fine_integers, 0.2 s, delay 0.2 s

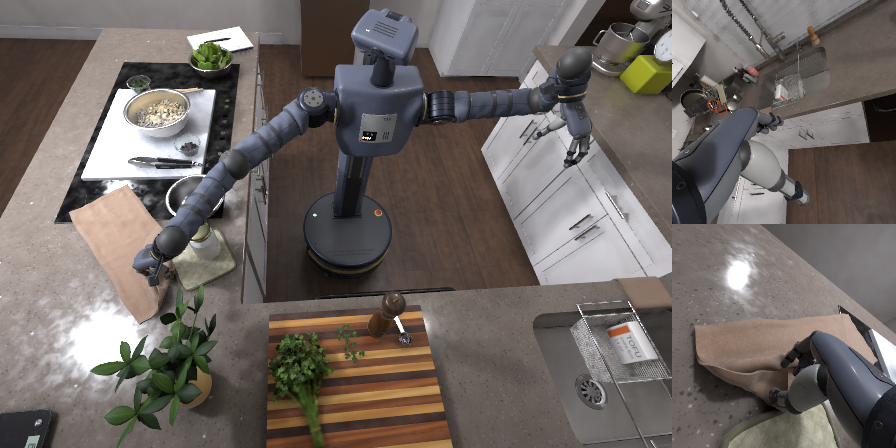R 563 -713 24, 5 -1 -100, -17 -99 0, 20, tips 15 22 124, 15 71 125, 6 44 74, -9 40 66, -21 39 59. L 380 440 345, 0 0 -100, -91 -42 0, 96, tips 15 12 123, 21 -106 124, 4 -106 125, -13 -107 122, -28 -104 102. Camera 984 -280 965, -52 11 -85, 9 99 7
56337,-71286,2401,31251,-2679,758,2045,1513,2191,12413,1500,7119,12541,649,4353,7399,-943,3991,6560,-2147,3903,5947,37970,43969,34494,26463,-16867,-26,9600,1503,1197,12309,2111,-10566,12424,398,-10619,12530,-1255,-10691,12154,-2815,-10436,10223

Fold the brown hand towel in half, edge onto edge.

56374,-71274,2318,31247,-2678,777,1435,1513,2592,12412,1500,6619,12540,645,4365,7327,-945,4004,6558,-2132,3898,5950,37945,43974,34501,26465,-16866,-24,9600,1502,1196,12309,2111,-10564,12424,399,-10617,12531,-1256,-10692,12153,-2816,-10435,10223
